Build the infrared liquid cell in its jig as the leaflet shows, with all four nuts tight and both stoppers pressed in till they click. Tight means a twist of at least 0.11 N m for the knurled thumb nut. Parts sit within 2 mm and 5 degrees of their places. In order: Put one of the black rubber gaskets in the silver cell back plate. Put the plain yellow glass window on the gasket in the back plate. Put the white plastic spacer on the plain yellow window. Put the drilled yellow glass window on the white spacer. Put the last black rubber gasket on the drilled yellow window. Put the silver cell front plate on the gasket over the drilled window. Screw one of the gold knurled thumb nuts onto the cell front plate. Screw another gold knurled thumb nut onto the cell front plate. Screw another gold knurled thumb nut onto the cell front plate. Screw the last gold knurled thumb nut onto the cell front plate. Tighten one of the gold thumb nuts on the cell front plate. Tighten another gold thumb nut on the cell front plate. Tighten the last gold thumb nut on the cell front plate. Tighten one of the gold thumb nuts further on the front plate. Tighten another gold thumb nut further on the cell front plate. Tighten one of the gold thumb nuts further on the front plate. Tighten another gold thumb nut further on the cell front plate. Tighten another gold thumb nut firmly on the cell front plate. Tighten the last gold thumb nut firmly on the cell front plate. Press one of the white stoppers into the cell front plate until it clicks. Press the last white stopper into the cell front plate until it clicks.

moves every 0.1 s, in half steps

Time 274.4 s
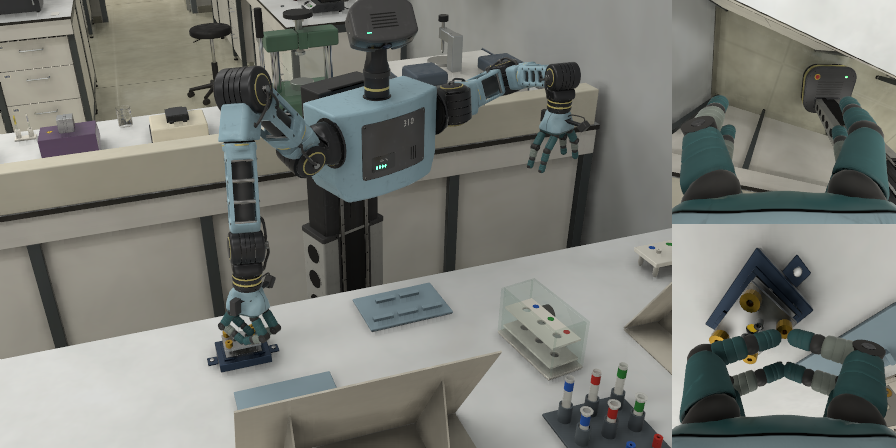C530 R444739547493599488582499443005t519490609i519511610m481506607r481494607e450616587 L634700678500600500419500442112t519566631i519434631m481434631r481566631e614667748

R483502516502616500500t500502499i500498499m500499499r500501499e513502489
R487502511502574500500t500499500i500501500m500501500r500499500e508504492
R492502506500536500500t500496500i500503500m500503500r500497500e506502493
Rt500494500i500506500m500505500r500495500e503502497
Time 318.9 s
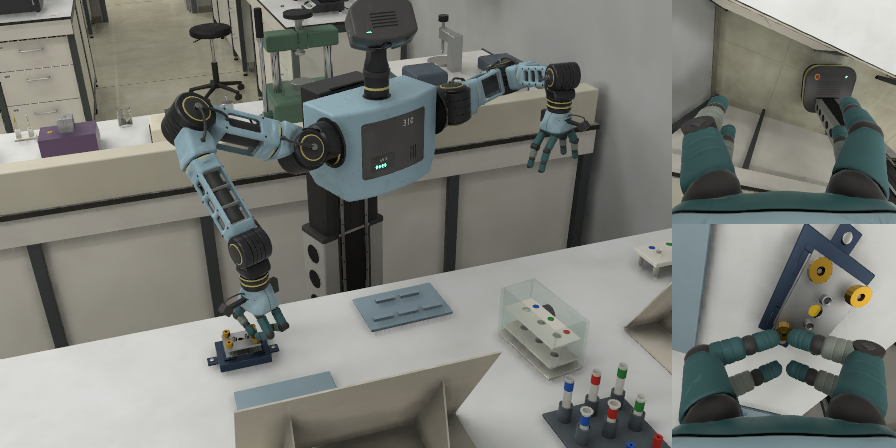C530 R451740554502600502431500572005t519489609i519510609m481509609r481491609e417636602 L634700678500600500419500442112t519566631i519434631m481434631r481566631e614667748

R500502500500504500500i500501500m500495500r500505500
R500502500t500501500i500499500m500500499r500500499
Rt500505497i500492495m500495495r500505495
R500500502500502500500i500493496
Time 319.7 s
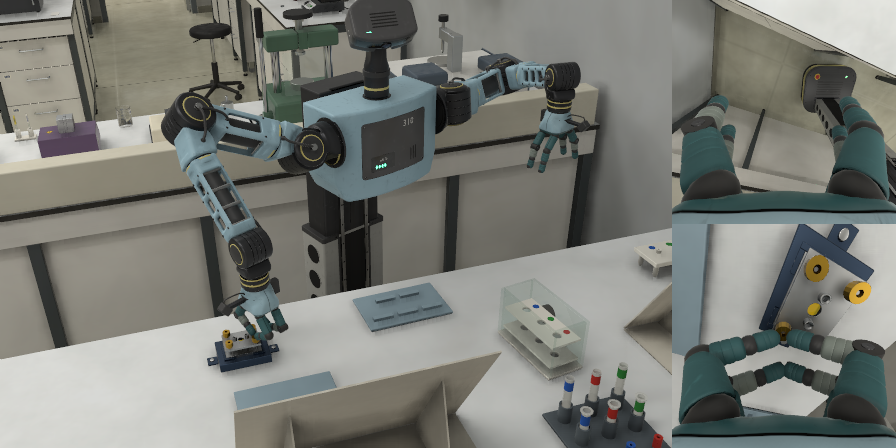C530 R451741554502600502436500577005t519489609i519510609m481506607r481494607e417636602 L634700678500600500419500442112t519566631i519434631m481434631r481566631e614667748

R503500495500544500500
R503502495500550500500t500505496i500492494m500495496r500505496
R504502493500552500500
R504502493500552500500t500506496i500490494m500494496r500506496
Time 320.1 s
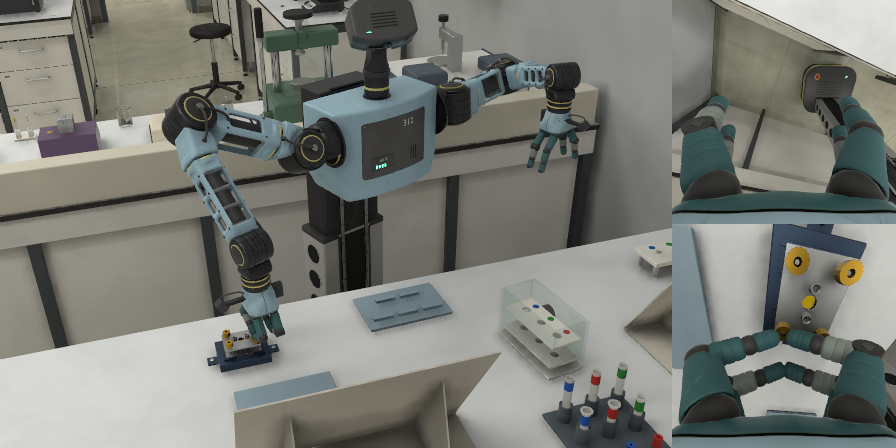C530 R452741553502600501459500591005t519489608i519510609m481506607r481494607e418636601 L634700678500600500419500442112t519566631i519434631m481434631r481566631e614667748

R502500492500552500500
R502500492500552500500t500507495i500489492m500493495r500507495
R500500492498552500500e498504500
R500502492498554500500t500508494i500488491m500492494r500508494e499504498
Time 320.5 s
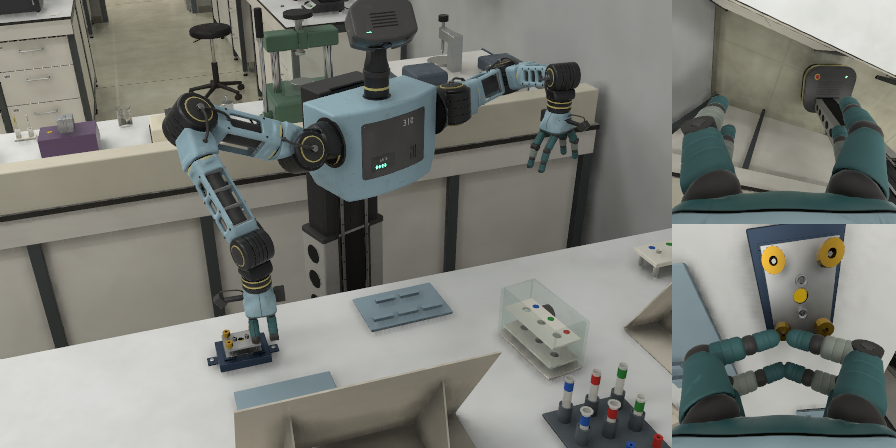C530 R452741552503600500486500599005t519489609i519510609m481506607r481495607e418636600 L634700678500600500419500442112t519566631i519434631m481434631r481566631e614667748

R500502492499554498500
R498502491500552498500t500509494i500487490m500491493r500509493
R498502491500552498500
R498502493500552500500t500509493i500486489m500490492r500510492
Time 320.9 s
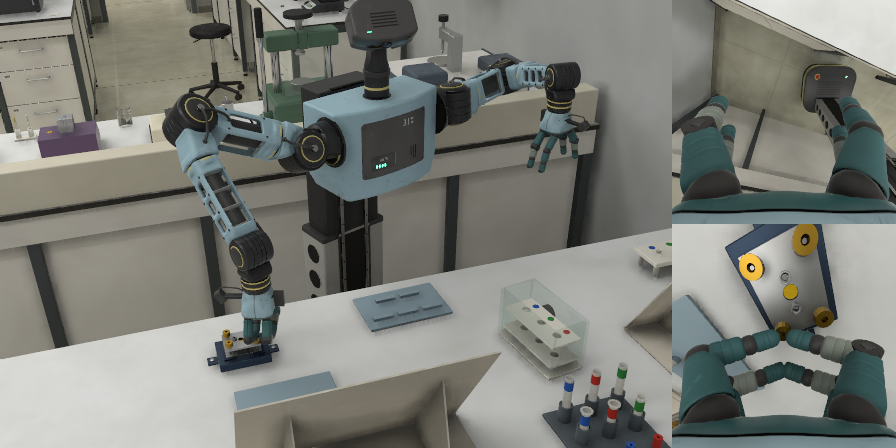C530 R452740550503600499515500599005t519489609i519510609m481505607r481495607e418636599 L634700678500600500419500442112t519566631i519434631m481434631r481566631e614667748

R498502493500552500500
R496502493500552500500t500510492i500485488m500489491r500511491
R496502493500552500500
R496500493500552500500t500511492i500484487m500488490r500512490
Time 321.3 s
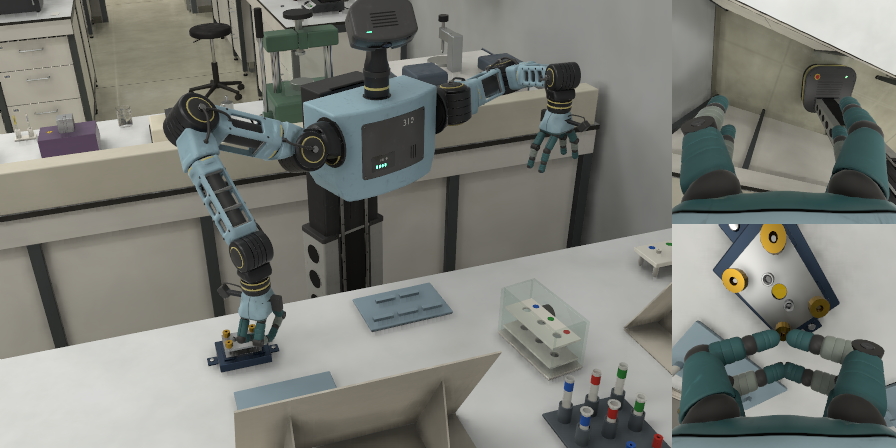C530 R452741549503600498542500591005t519489609i519510609m481505606r481495606e419635599 L634700678500600500419500442112t519566631i519434631m481434631r481566631e614667748

R493500494498552500500
R493500494498550500500
R495500497498538500500
hold
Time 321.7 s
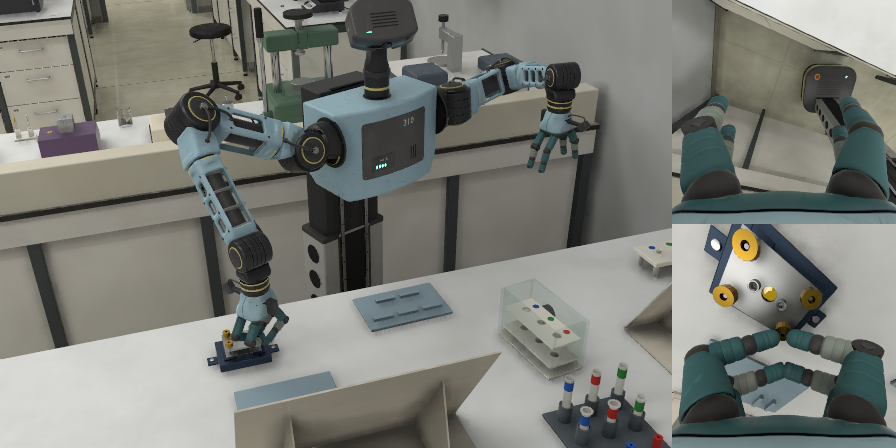C530 R451740548502600497563501577005t519489609i519510609m481505606r481495606e420635598 L634700678500600500419500442112t519566631i519434631m481434631r481566631e614667748

hold
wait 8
Rt500506496i500490493m500493495r500507495
R498500501500500500500t500501500i500499500m500499500r500501500
Rt500498500i500502500m500502500r500498500
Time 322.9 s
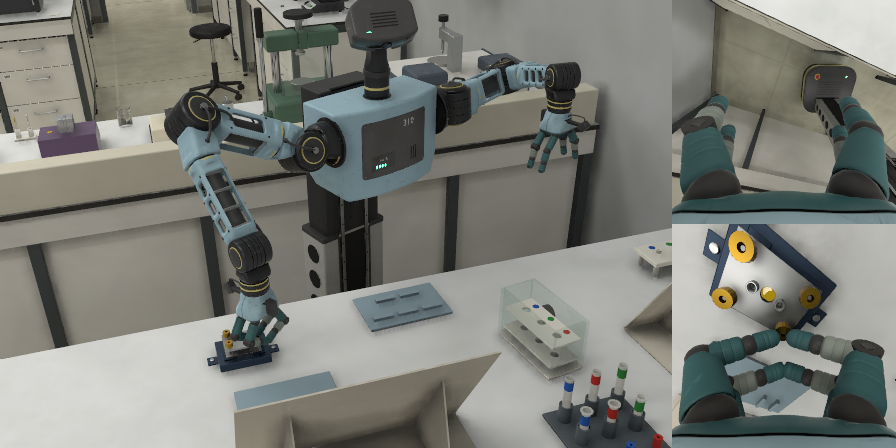C530 R451740548502600497565501576005t519489609i519510609m481506607r481495607e420634598 L634700678500600500419500442112t519566631i519434631m481434631r481566631e614667748

R498500501500498500500t500496500i500504500m500504499r500496499
R497494503500494500500t500495500i500505500
R499486506500484500500t500498500m500504500r500496500
R493486511500456500500m500505501r500495501
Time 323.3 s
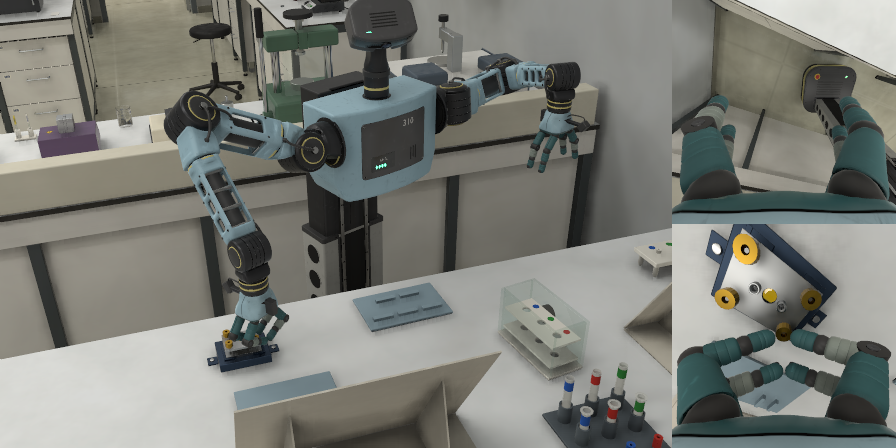C530 R451740548502600497563501578013t519485609i519514609m481509607r481491606e420634599 L634700678500600500419500442112t519566631i519434631m481434631r481566631e614667748

R487490517500426500500m500505502r500495502
R481496526500396498500r500496502
R473498532500376500500
R468498535500364500500
